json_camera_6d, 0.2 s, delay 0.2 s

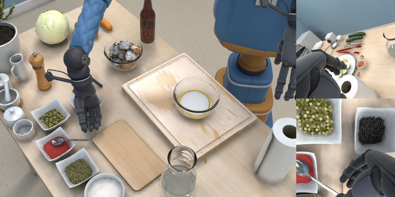R -197 90 1154, 9 98 -17, 14 15 98, 20, tips 17 28 123, 25 65 125, 6 65 124, -14 66 121. L 337 -55 929, 0 62 78, 11 -78 62, 96, tips 17 13 122, 29 -106 123, 6 -107 125, -18 -107 121. Camera 1021, 1 -63 -78
{"right": {"position": [-0.197, 0.090, 1.154], "rotation": [-0.985, 0.115, 0.125, 0.142, 0.151, 0.978], "gripper": 0.020, "thumb": [0.017, 0.028, 0.123], "index": [0.025, 0.065, 0.125], "middle": [0.006, 0.065, 0.124], "ring": [-0.014, 0.066, 0.121]}, "left": {"position": [0.337, -0.055, 0.929], "rotation": [-0.994, -0.087, 0.064, 0.108, -0.777, 0.621], "gripper": 0.096, "thumb": [0.017, 0.013, 0.122], "index": [0.029, -0.106, 0.123], "middle": [0.006, -0.107, 0.125], "ring": [-0.018, -0.107, 0.121]}}

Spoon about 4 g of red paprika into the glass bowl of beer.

{"right": {"position": [-0.195, 0.108, 1.152], "rotation": [-0.988, 0.118, 0.104, 0.121, 0.150, 0.981], "gripper": 0.020, "thumb": [0.017, 0.028, 0.123], "index": [0.025, 0.065, 0.125], "middle": [0.006, 0.065, 0.124], "ring": [-0.015, 0.066, 0.121]}, "left": {"position": [0.337, -0.055, 0.929], "rotation": [-0.994, -0.087, 0.063, 0.108, -0.776, 0.621], "gripper": 0.096, "thumb": [0.017, 0.013, 0.122], "index": [0.029, -0.106, 0.124], "middle": [0.006, -0.107, 0.125], "ring": [-0.018, -0.107, 0.121]}}
